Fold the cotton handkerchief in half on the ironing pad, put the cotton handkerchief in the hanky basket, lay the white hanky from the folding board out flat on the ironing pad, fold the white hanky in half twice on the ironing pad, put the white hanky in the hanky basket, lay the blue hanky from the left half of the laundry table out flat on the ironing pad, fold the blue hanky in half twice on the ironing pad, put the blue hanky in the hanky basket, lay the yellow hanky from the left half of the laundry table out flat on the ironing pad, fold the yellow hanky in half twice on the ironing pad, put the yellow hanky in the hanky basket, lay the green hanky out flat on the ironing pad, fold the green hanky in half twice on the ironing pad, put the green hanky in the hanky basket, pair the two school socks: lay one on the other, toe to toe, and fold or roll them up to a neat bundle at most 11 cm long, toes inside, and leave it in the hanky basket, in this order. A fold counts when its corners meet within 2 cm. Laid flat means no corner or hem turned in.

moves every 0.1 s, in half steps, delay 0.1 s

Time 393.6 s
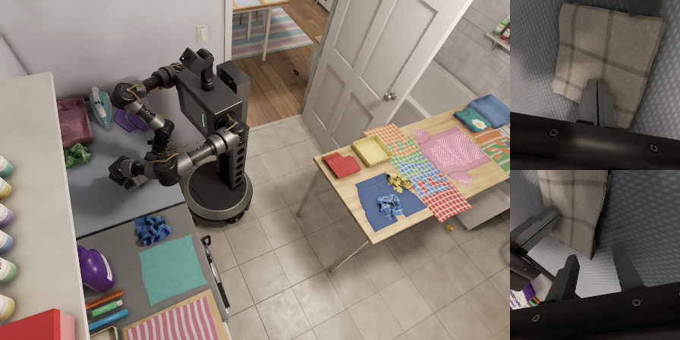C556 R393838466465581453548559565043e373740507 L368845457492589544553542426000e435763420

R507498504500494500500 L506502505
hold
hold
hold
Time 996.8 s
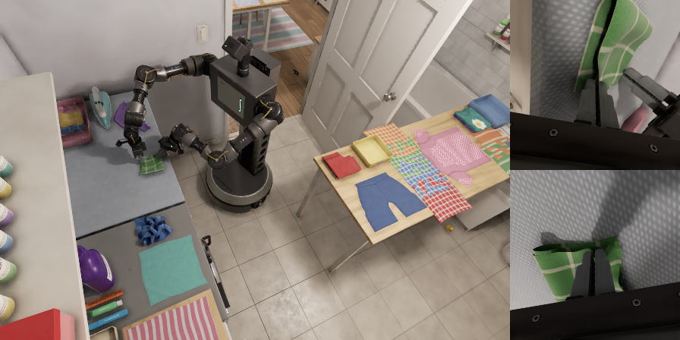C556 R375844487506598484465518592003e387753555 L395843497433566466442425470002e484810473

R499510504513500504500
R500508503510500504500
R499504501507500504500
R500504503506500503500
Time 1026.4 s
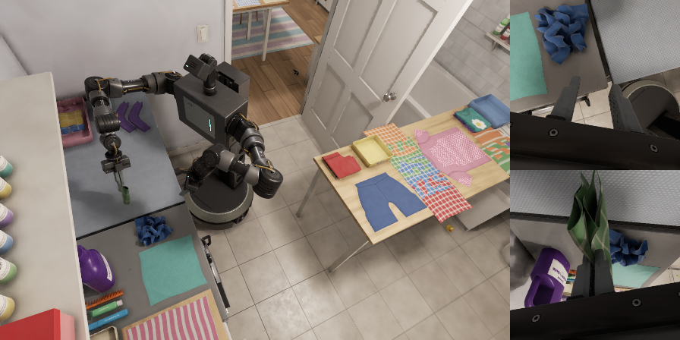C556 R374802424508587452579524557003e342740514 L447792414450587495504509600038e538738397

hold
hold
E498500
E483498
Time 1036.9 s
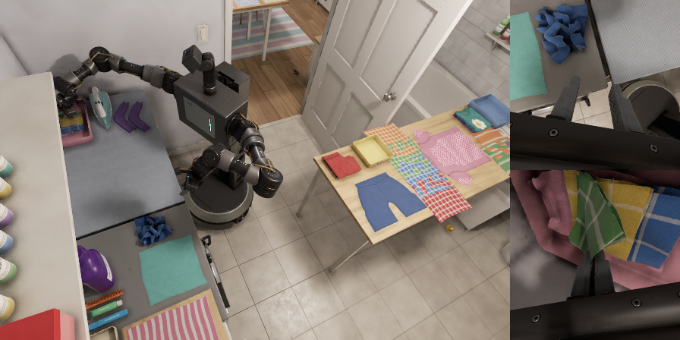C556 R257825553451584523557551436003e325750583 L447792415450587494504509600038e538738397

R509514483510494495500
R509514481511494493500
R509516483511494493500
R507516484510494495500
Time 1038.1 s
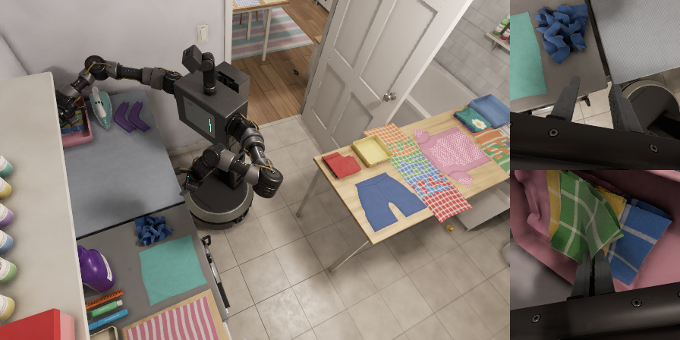C556 R260834546456584532568554450003e323753569 L447792415450587494504509600038e538738397

R502502498504502502500
R502504496506504506500
R502506494507504511500
R502506494509506513500
R502506494509506511500
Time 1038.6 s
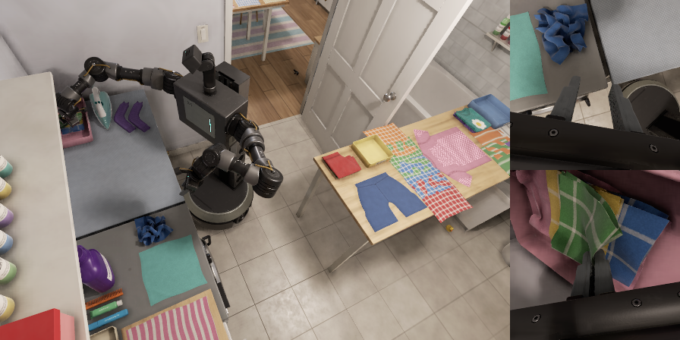C556 R260835545453581535565558451003e323753566 L447792415450587494504509600038e538738397

R502506496509506511500
R500504496505504508500
R500504500504504506514
R498498504e501496490
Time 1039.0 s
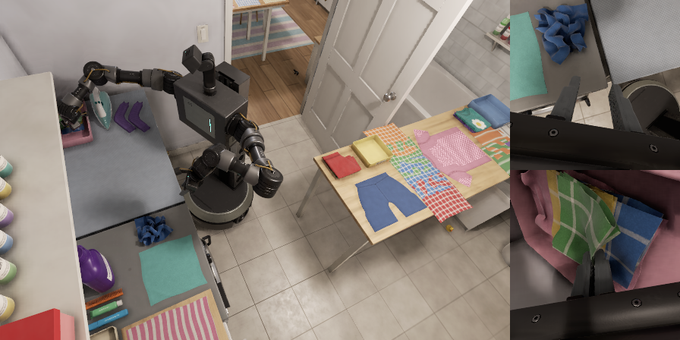C556 R261836544449575542558566452003e323755560 L447792414450587494504509600038e538738397

R496492504
R498490498
R505494492
R507496484
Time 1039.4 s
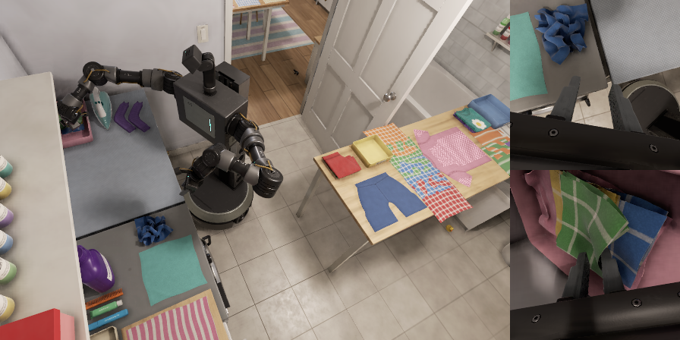C556 R260835544449574543557567452017e323754559 L447792415450587494504509600038e538738397

R509494481
R512490477
R514484473
R514474471
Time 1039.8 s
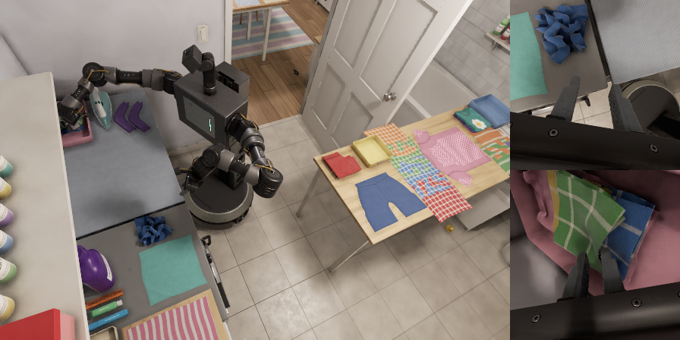C556 R262834541449574543557567452017e323754556 L447792415450587494504509600038e538738397

R514466473e507474478
R517462479494502496500e508462497
R523460490486504493505e506456524
R534450498479504489500e507446551
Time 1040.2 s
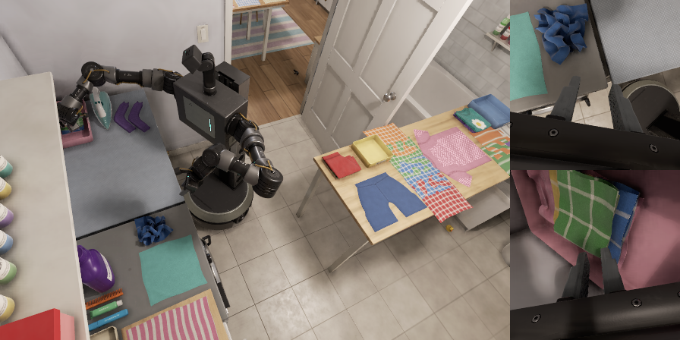C556 R265828535449575542557566451017e324749553 L447792414450587494504509600038e538738397

R544442507475504488500e510438565
R553440516477504486500e513438573
R560446526483502487500e517442575
R558454530487502489500e519450571
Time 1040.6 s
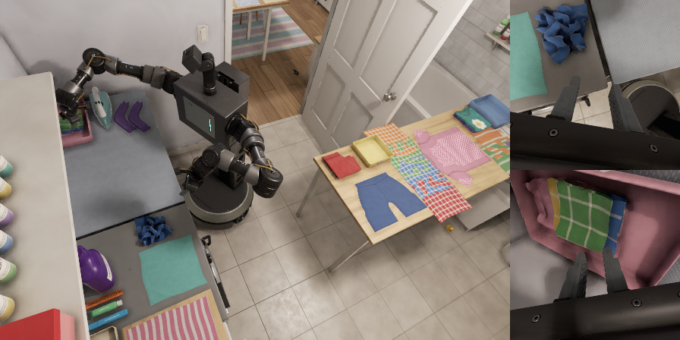C556 R273816536456585530560552440022e326737565 L447792415450587494504509600038e538738397

R552462528489502489500e520460561
R539472521491500491500e517470547
R527480514494500494500e512480533
R514490507e507490515
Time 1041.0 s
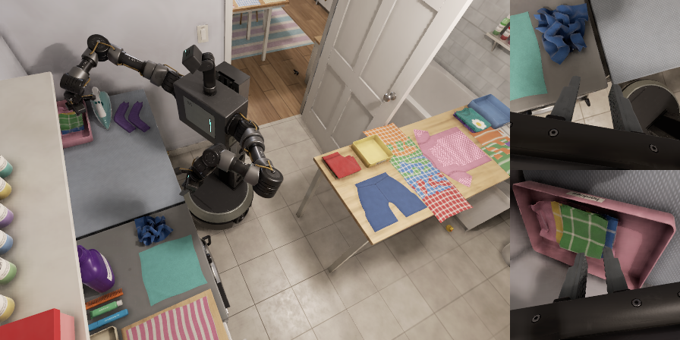C556 R285808541463590522564542435022e331728580 L447792415450587494504509600038e538737397

Re504496504
R500500500
R500500500500500500500
R500500502
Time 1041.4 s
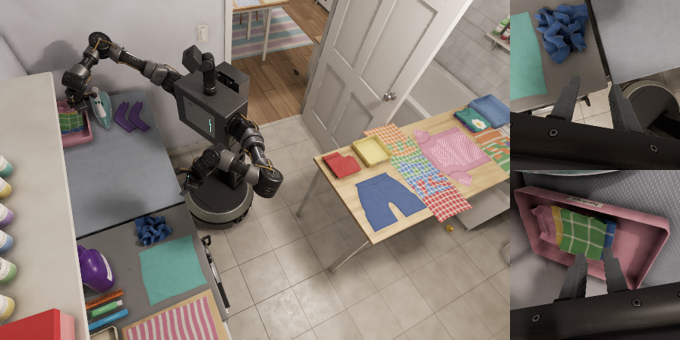C556 R286807542464591522564541435022e331727580 L447792414450587494504509600038e538738397

R504498494500502500500
R513496481502504500500
R525494464502506500500e505478454
R535492450504510502500e508470436
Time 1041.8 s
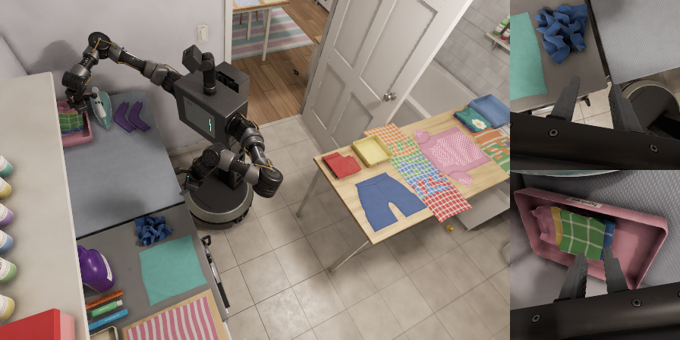C556 R287807541464591522563541434022e331727578 L447792415450587494504509600038e538738397

R542490447504510502500e511472429
R540492449504510500500e513476431
R531494458502508500504e512482443
R522496469502506500500e509488457
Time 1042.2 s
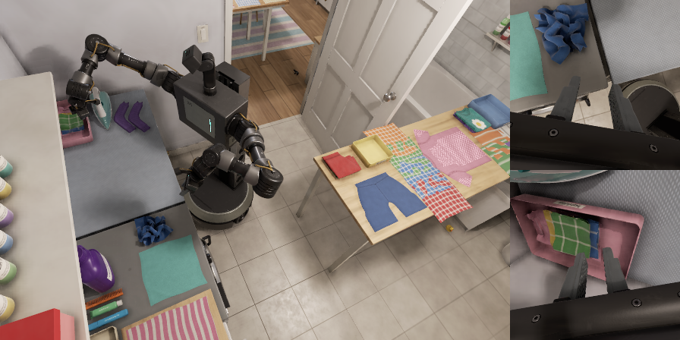C556 R294805530464589527558544431022e333721564 L447792414450587494504509600038e538738397

R513498483e506494474
hold
hold
hold
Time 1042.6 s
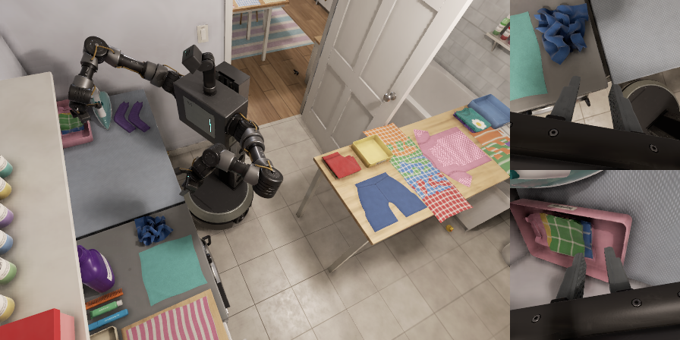C556 R297805525465589529556545430026e335719559 L447792415450587494504509600038e538737397

hold
hold
R489506509498504498500
R479512521496508496495
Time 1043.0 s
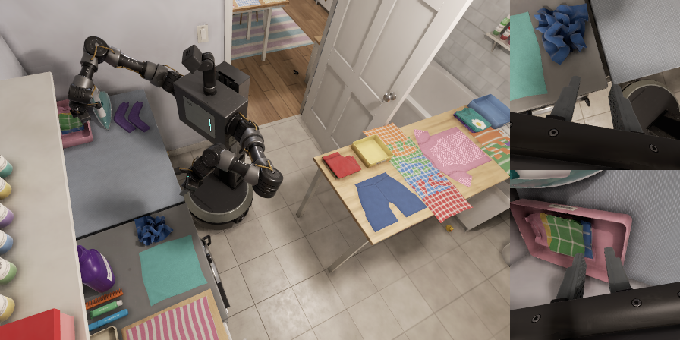C556 R297805526466589529555544429026e334720559 L447792414450587494504509600038e538737397

R468522534495512492500
R459528541491514489495
R455530545491514489500
R455530545491516491500
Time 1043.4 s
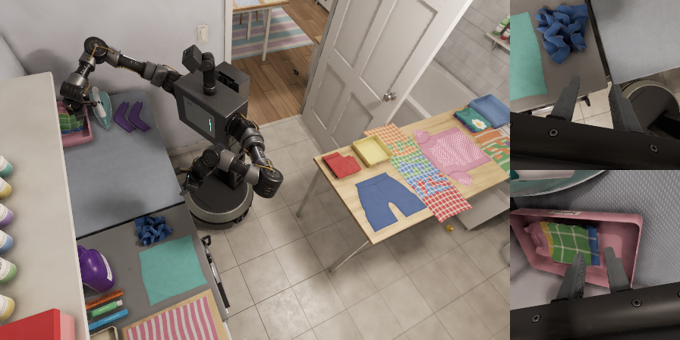C556 R289810534475593527551536422021e331725566 L447792415450587494504509600038e538737397

R457528543491516491495
R457528543491516491500
R457530543491514491495
R459534545493514491500
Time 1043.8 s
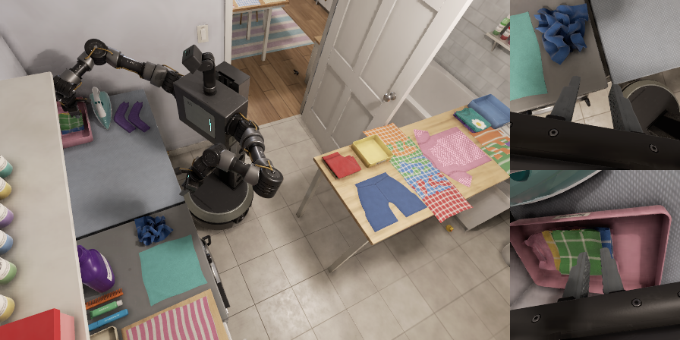C556 R280816543484596523544528415012e328732571 L447792415450587494504509600038e538737397

R463538546493516491500
R465540544491516491500
R469542544491516491500
R469542544491516489497
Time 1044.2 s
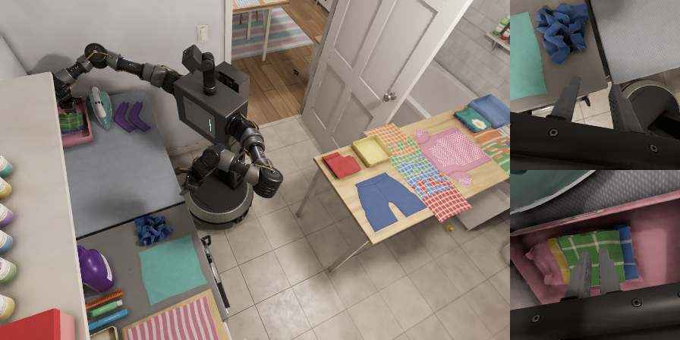C556 R274823551492598519537520409012e326738573 L447792415450587494504509600038e538737397

R471546542491514491497
R473548538492512493500e488554497
R482550533494508496500e488556497
R488550525496506496500
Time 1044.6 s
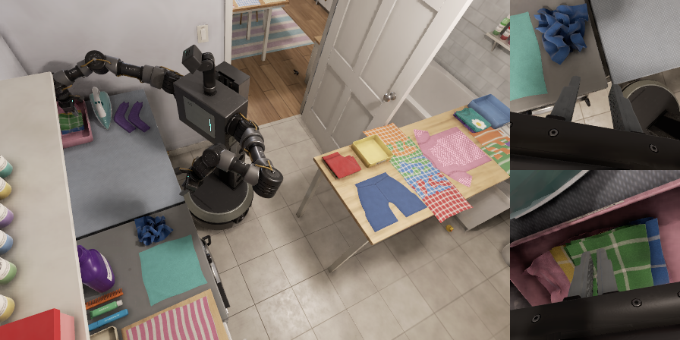C556 R268833560500599513529513405007e324747573 L447792415450587494504509600038e538738397

R493540516
R495528510500502500503
R498512504500500502503
R500504500500500502503
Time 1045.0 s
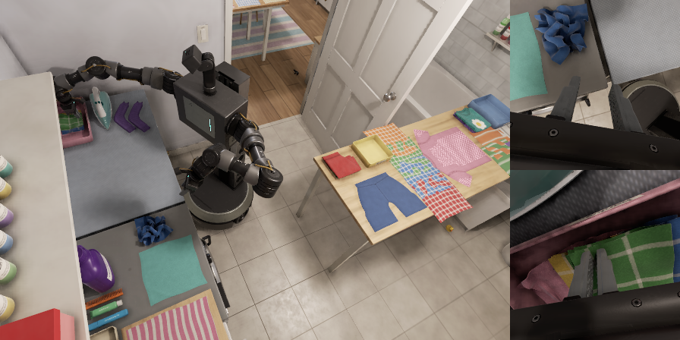C556 R267841563502599512527511404007e323755571 L447792415450587494504509600038e538738397

R500498500500500500497
R500498500
hold
hold
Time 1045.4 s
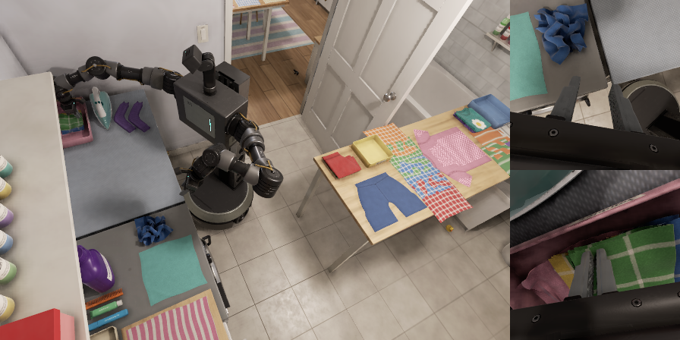C556 R266841563501599512527511404003e323755572 L447792415450587494504509600038e538738397

R500500500
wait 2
R500502500
R500504500
R498504502
R498504502
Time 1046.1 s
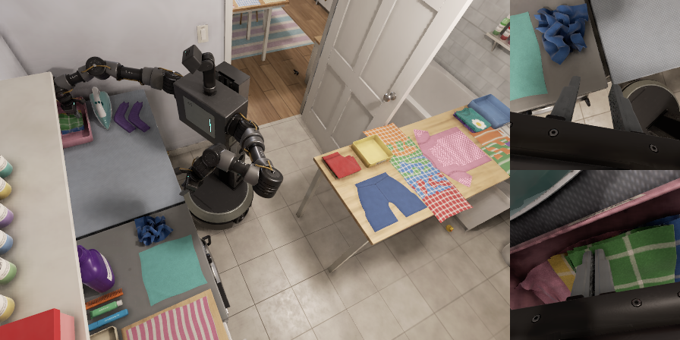C556 R266841563501599512527511404003e322756571 L447792415450587494504509600038e538738397

R498504504
R496502504
R496502504
R496502504
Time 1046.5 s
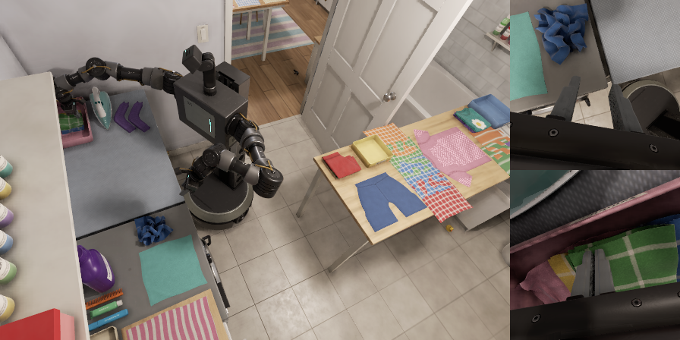C556 R266842563501599512527511404003e322756571 L447792415450587494504509600038e538738397

hold
hold
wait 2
R500496500
R500490500
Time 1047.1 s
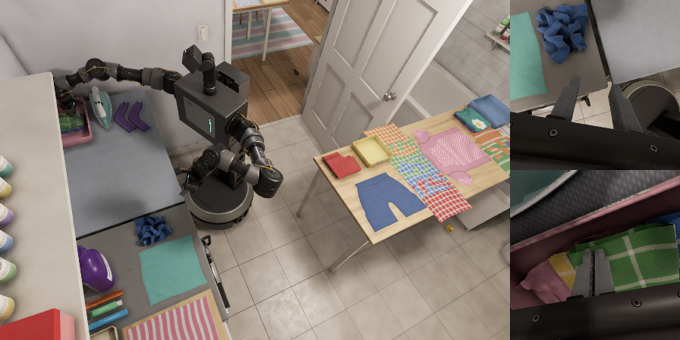C556 R265842564501599512527511404003e322756570 L447792415450587494504509600038e538738397

R506488502498500498500
R512488505494500496500
R518492507493500491500
R521498509493500489500
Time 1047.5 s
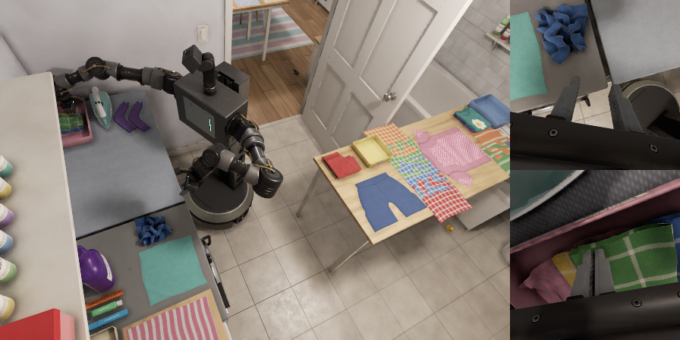C556 R266840564503599511527510404003e323755572 L447792414450587494504509600038e538738397

R520502507493500491500
R518504505493502491500
R514504505495502492500
R510506505496500494500
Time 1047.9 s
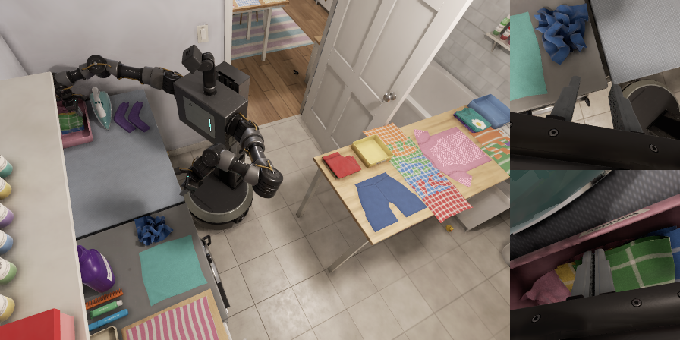C556 R270840566509599505527502404003e323755575 L447792415450587494504509600038e538738397

hold
hold
hold
R500502500
R500508500
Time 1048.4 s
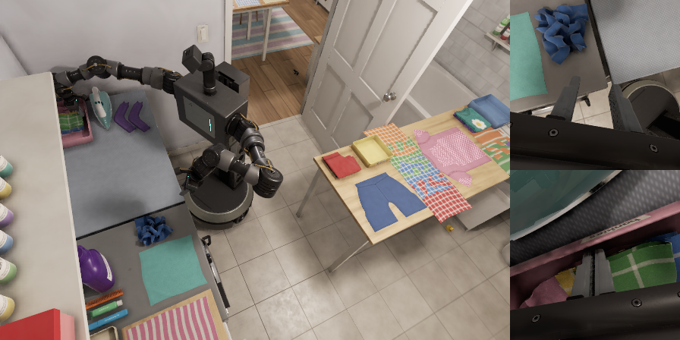C556 R271841566512599503527500404003e323756575 L447792415450587494504509600038e538738397

R500510500
R500508500
R498506502
R498504504
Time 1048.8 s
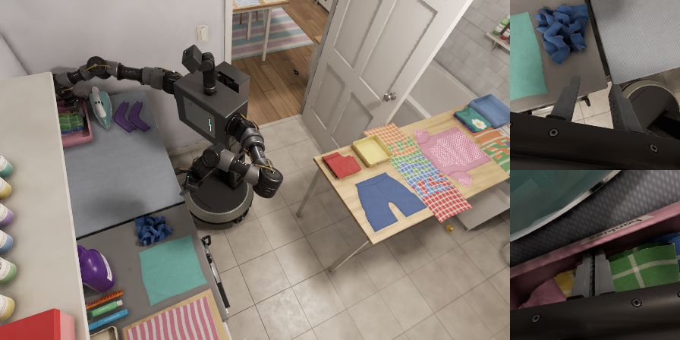C556 R271842566512599504527500404003e323757575 L447792415450587494504509600038e538738397

R498502506
R496500506
R496500506
R496500506
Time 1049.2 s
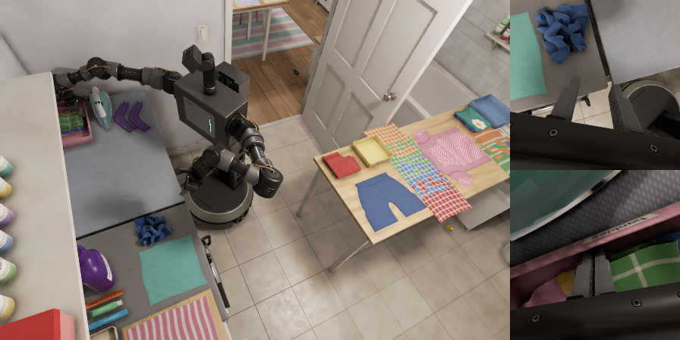C556 R271843567512599503527500404003e322758574 L447792415450587494504509600038e538738397

R498500504
hold
hold
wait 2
R500490500
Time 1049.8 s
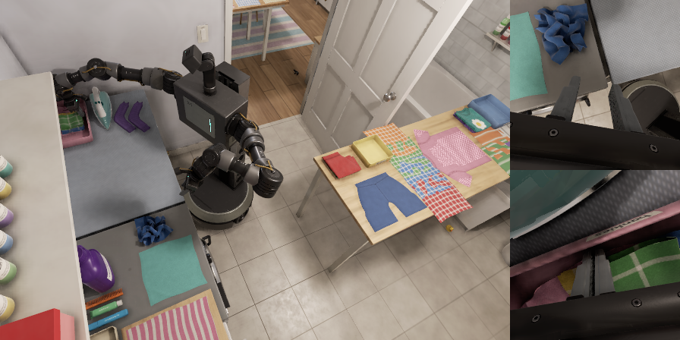C556 R270843568512599503527500404003e322758573 L447792415450587494504509600038e538738397

R500480498
R501470492502500504500
R501466486506500506500
R503464484507500509500
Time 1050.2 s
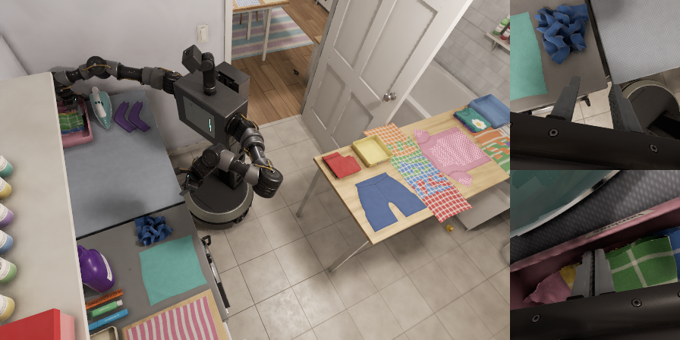C556 R270839567510599504527501404003e323756574 L447792415450587494504509600038e538738397

R503466480507498511500
R505468478507496511500
R506470474509494509500
R506472474509492509500
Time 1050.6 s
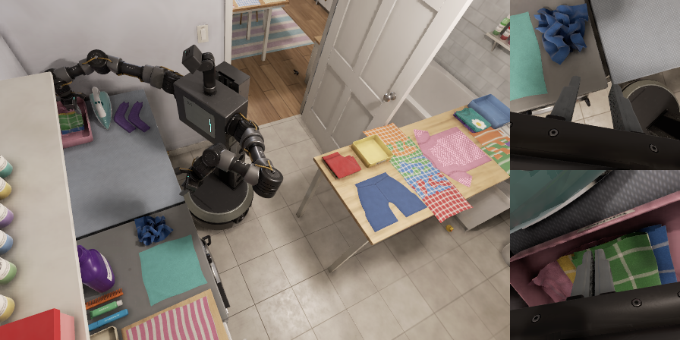C556 R271832563503599510528509405003e324750578 L447792415450587494504509600038e538738397

R504474472509490511500
R504476474507490509500
R506478476506492506500
R503482480504494506500
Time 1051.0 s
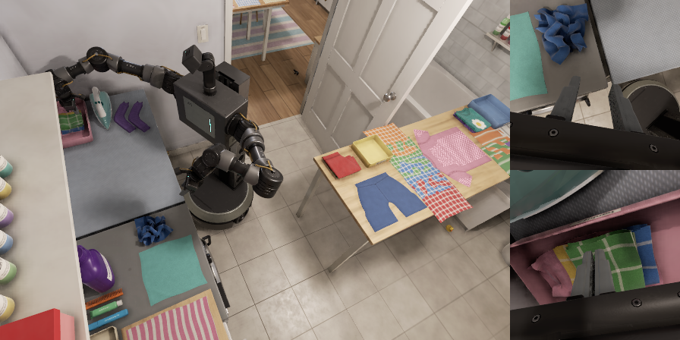C556 R272827557496599516534517407003e325746577 L447792415450587494504509600038e538738397

R501488488504496504500
R500494494
hold
hold
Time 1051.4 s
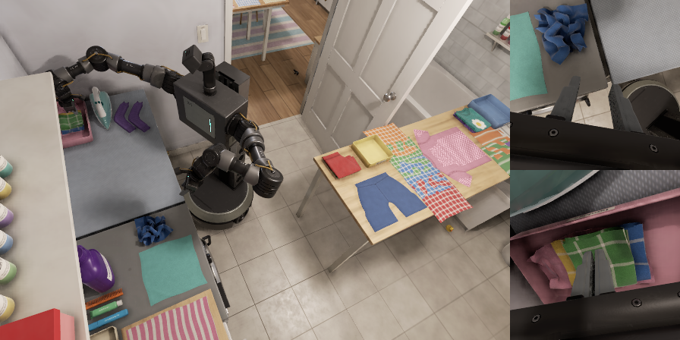C556 R272824555493598518536519409003e325744576 L447792415450587494504509600038e538738397

R504506498498500500500
R507512492496500500500
R509520487494502498500
R509524483494502498500
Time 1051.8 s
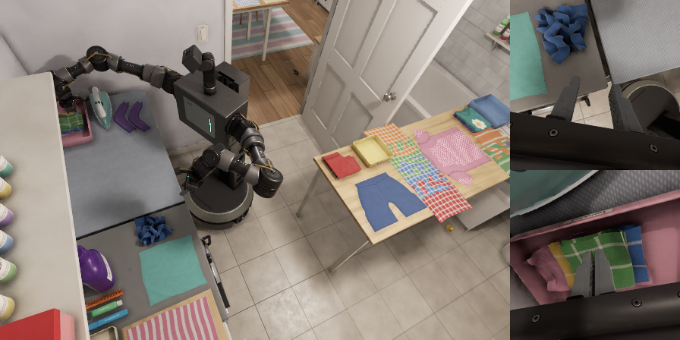C556 R273826554493598516536518408003e325745577 L447792415450587494504509600038e538738397

R509526483492502497500
R509524483492504497500
R509526485494504498500
R509526485494502498500
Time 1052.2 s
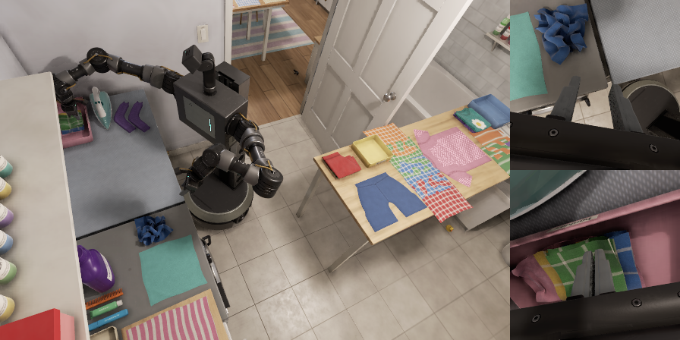C556 R275831550495599512534513407003e324748578 L447792415450587494504509600038e538738397

R507528486
R505528490
R505530492
R502530494
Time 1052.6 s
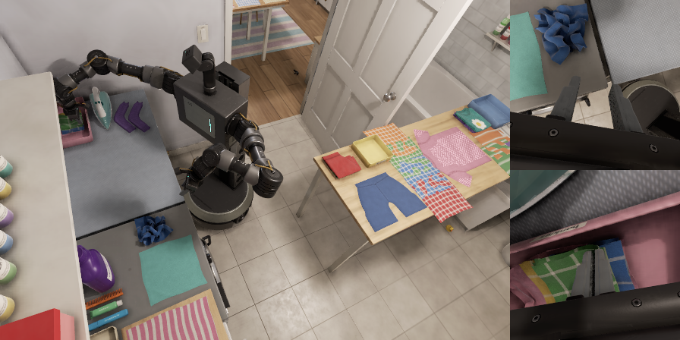C556 R276838548496599510533510406003e324751577 L447792415450587494504509600038e538738397

R500528496
R500524498
R500518500
R500512500
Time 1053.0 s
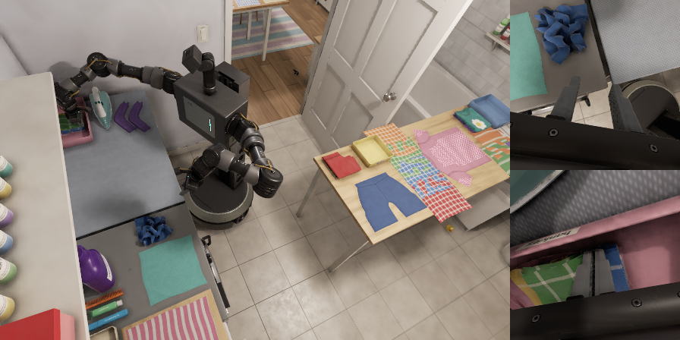C556 R276843547496599510533510406003e323754576 L447792415450587494504509600038e538738397

R500506500
hold
hold
R500498500
R500488500
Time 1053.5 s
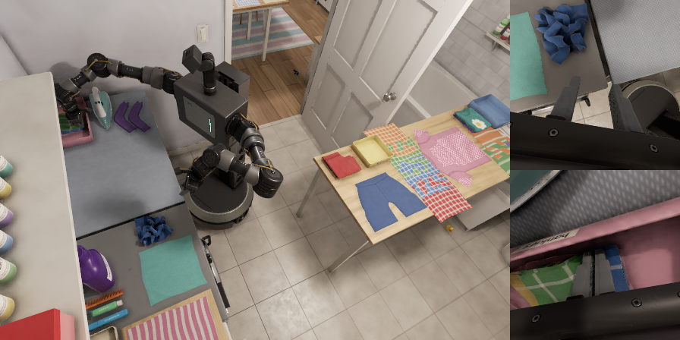C556 R276844547496599510533510406003e323754576 L447792415450587494504509600038e538738397

R500474500e502480498
R502458496502498500500
R505448492504496502500
R509446489506492504500
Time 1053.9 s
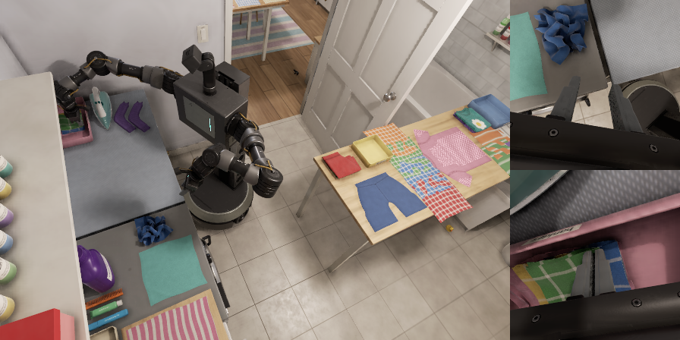C556 R276836546495599511534512407003e324750576 L447792415450587494504509600038e538738397

R511448485508490507500
R513452483508490507500
R511458483506492506500
R509468487506492504500
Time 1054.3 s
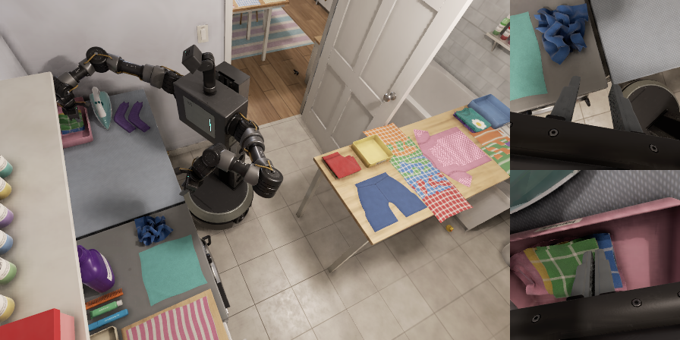C556 R278827543491599514539517410003e324745576 L447792415450587494504509600038e538738397

R507478492
R502490496
R500496498
hold
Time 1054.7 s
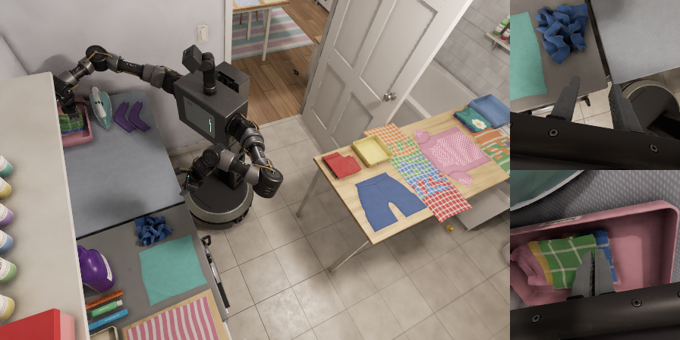C556 R279824542489598516542519411003e325743575 L447792415450587494504509600038e538738397

hold
R507494492502490500500
R515488485504480498505
R524482476506472498500
R528478472506466496500
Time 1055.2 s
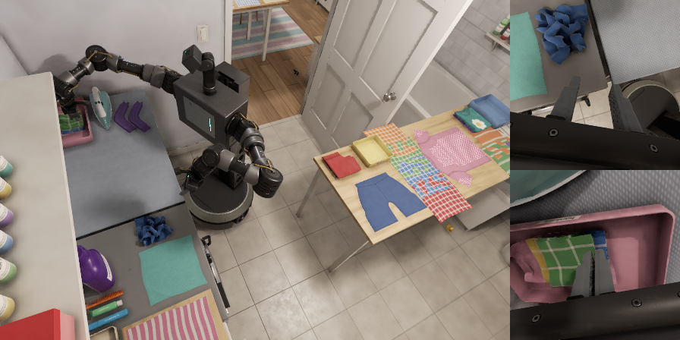C556 R280822540488598517548520414003e325742574 L447792415450587494504509600038e538738397

R530476470506462496500
R530476468506462494505
R530478470506462494500
R530478468506462494500
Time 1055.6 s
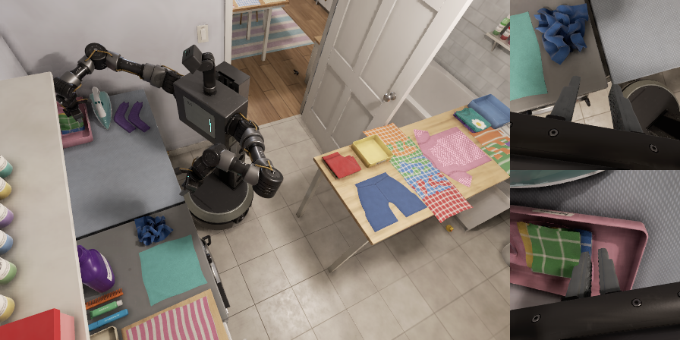C556 R287817533486597518571522433011e327735570 L447792415450587494504509600038e538738397

R530480472506462496500e511470483
R528482476506462496504e513468485
R527488480504462496500e511474493
R525492482504462496500
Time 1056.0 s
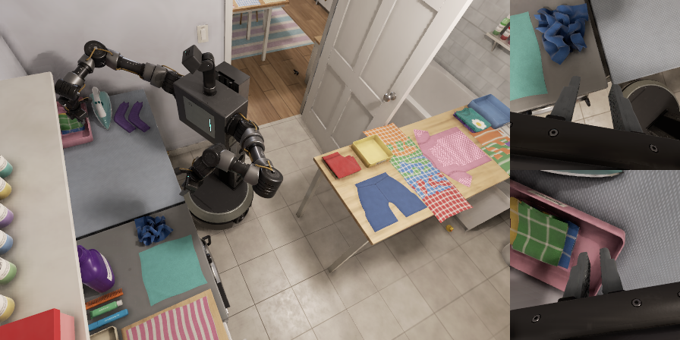C556 R292814528484597518585523453015e329731568 L447792415450587494504509600038e538738397

R525494486504462496500
R525496486504462496503
R525496486504462498500
R525496486504462498500
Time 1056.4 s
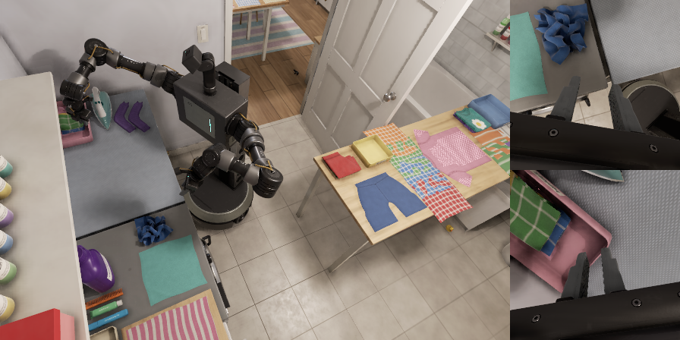C556 R298812525482597516595522479018e330728568 L447792415450587494504509600038e538738397

R525496486502460496500
R525496486502460496504
R525496486502460498500
R525496486504462498500e506488498
